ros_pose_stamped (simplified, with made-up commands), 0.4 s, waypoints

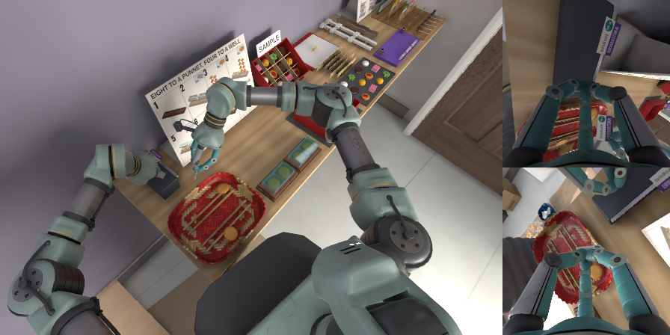R 544 -86 142, -11 55 -83, 45 -72 -53, 0, tips 0 -6 145, 4 3 145, -8 3 147. L 630 13 100, 23 -39 -89, 80 -45 40, 0, tips 0 5 147, 6 -2 146, -3 -4 147. Base. Camera 109 100 873, 38 -37 -85, -63 -77 5
right_pose: {position: {x: 0.5444, y: -0.0860, z: 0.1424}, orientation: {x: -0.927, y: -0.238, z: -0.016, w: 0.290}}
right_gripper: {position: 0.0000}
right_thumb: {thumb_x: 0.0000, thumb_y: -0.0058, thumb_z: 0.1452}
right_index: {index_x: 0.0038, index_y: 0.0035, index_z: 0.1445}
right_middle: {middle_x: -0.0078, middle_y: 0.0028, middle_z: 0.1472}
left_pose: {position: {x: 0.6301, y: 0.0135, z: 0.0998}, orientation: {x: 0.852, y: 0.470, z: 0.005, w: 0.232}}
left_gripper: {position: 0.0000}
left_thumb: {thumb_x: 0.0000, thumb_y: 0.0053, thumb_z: 0.1468}
left_index: {index_x: 0.0064, index_y: -0.0022, index_z: 0.1457}
left_middle: {middle_x: -0.0034, middle_y: -0.0041, middle_z: 0.1466}
base: {forward: 0.0000, left: 0.0000, turn_left: 0.000}

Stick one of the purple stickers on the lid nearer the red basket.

right_pose: {position: {x: 0.5039, y: -0.1220, z: 0.1483}, orientation: {x: -0.957, y: 0.055, z: 0.113, w: 0.263}}
right_gripper: {position: 0.0170}
right_thumb: {thumb_x: 0.0000, thumb_y: 0.0106, thumb_z: 0.1349}
right_index: {index_x: -0.0149, index_y: -0.0084, index_z: 0.1293}
right_middle: {middle_x: 0.0181, middle_y: -0.0105, middle_z: 0.1271}
left_pose: {position: {x: 0.6307, y: 0.0131, z: 0.1000}, orientation: {x: 0.853, y: 0.468, z: 0.008, w: 0.232}}
left_gripper: {position: 0.0390}
left_thumb: {thumb_x: 0.0000, thumb_y: -0.0222, thumb_z: 0.1272}
left_index: {index_x: -0.0246, index_y: 0.0140, index_z: 0.1173}
left_middle: {middle_x: 0.0279, middle_y: 0.0163, middle_z: 0.1166}
base: {forward: 0.0000, left: -0.0001, turn_left: 0.000}
